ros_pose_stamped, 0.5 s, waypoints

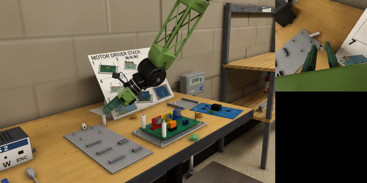R 1128 131 855, 70 39 -60, 49 -87 0, 27. Base. Camera 649 840 1157, 41 -88 -26, -91 -41 -5
pose: {position: {x: 1.1281, y: 0.1308, z: 0.8552}, orientation: {x: -0.866, y: -0.226, z: -0.432, w: 0.111}}
gripper: {position: 0.0270}
base: {forward: 0.0000, left: 0.0000, turn_left: 0.000}

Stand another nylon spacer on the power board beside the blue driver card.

pose: {position: {x: 1.1398, y: 0.1387, z: 0.8251}, orientation: {x: -0.867, y: -0.220, z: -0.433, w: 0.113}}
base: {forward: 0.0000, left: -0.0001, turn_left: 0.000}
